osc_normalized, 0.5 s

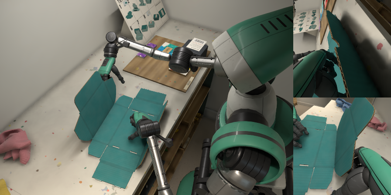R 608 -168 68, -41 16 -90, 36 93 0, 63, tips 15 -6 125, 15 100 125, 6 44 74, -10 40 66, -21 39 59. L 455 9 13, 52 -3 -85, 1 100 -3, 44, tips 8 -6 123, 13 -88 124, 6 -44 74, -10 -40 66, -21 -39 60. Base. Camera 230 690 906, 18 -69 -70, -96 -28 2

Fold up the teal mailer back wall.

[-0.074, 0.048, -0.243, 0.000, 0.000, 0.000, -0.31, 0.000, 0.000, 0.000, 0.000, 0.000, 0.000, 0.000, 0.000, 0.000, 0.000, 0.000, 0.000, 0.000, 0.000, 0.000, 0.000, 0.000, 0.000, 0.000, 0.000, 0.000, 0.08, 0.006, -0.004, 0.002, 0.007, -0.006, 0.001, 0.000, 0.000, 0.000, 0.000, 0.000, 0.000, 0.000, 0.000, 0.000, 0.000, 0.000, 0.000]
